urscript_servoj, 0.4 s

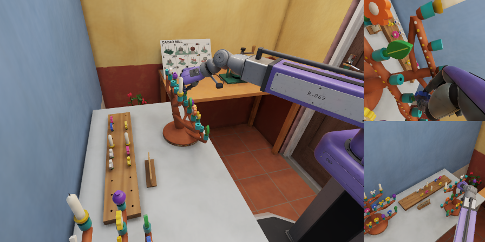R joints 53 91 63 26 -45 -78, 504 -524 1048, 9 -54 -84, 100 6 7, 0, tips 15 41 122, 16 61 122, 7 33 71, -8 29 64, -17 31 56. Torso joints 710. Base. Camera 683 267 1468, -17 -78 -60, -98 18 4
servoj([0.9302, 1.5822, 0.063, 0.4465, -0.7785, -1.3601])
rq_move(255)
set_thumb([0.015, 0.041, 0.122])
set_index([0.016, 0.061, 0.122])
set_middle([0.007, 0.033, 0.071])
set_ring([-0.008, 0.029, 0.064])
set_little([-0.017, 0.031, 0.056])
set_torso([0.710])
set_base([0.000, 0.000, 0.0000])

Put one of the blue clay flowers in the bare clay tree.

servoj([0.9317, 1.5769, 0.063, 0.4493, -0.7753, -1.3643])
set_thumb([0.017, 0.056, 0.116])
set_index([0.018, 0.047, 0.118])
set_ring([-0.008, 0.029, 0.063])
set_little([-0.017, 0.031, 0.057])
